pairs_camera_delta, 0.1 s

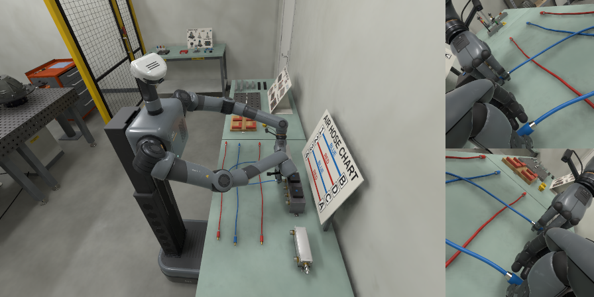R 318 176 1241, 8 76 64, 7 -65 76, 17, tips 18 29 123, 25 63 125, 6 62 124, -14 42 57. L 338 72 1362, 6 77 64, 13 -64 76, 18, tips 17 -30 124, 25 -65 125, 6 -63 125, -13 -42 57. Base. Camera 1012, -8 -76 -64

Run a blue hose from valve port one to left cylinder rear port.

R: position x=+0 y=+0 z=+0 grip=+5 thumb thumb_x=-1 thumb_y=-1 thumb_z=+1 index index_x=+1 index_y=+3 index_z=+0 middle middle_x=+0 middle_y=+3 middle_z=+0 ring ring_x=+0 ring_y=-1 ring_z=+5 | L: position x=+0 y=+0 z=+1 rotation rx=+0.0 ry=-0.1 rz=+0.1 grip=+4 thumb thumb_x=+0 thumb_y=+3 thumb_z=-1 index index_x=+0 index_y=-1 index_z=+0 middle middle_x=+0 middle_y=-2 middle_z=+0 ring ring_x=+0 ring_y=+2 ring_z=+7 | base forward=+0 left=+0 turn_left=+0.0
